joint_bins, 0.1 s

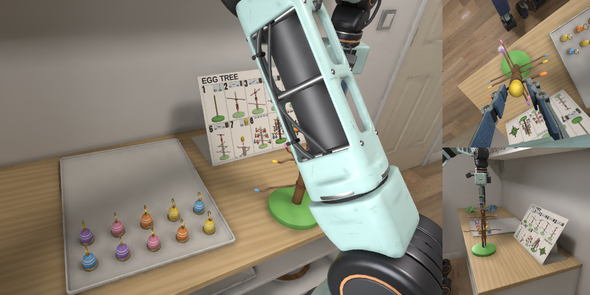R joints -22 42 -84 100 43 78 130, 413 -257 1070, 0 0 -100, 34 94 0, 44. Torso joints 356. Base. Camera -60 279 1424, 72 -41 -57, -45 -89 7

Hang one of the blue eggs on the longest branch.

128 128 128 127 128 129 128 81 128 128 128 128
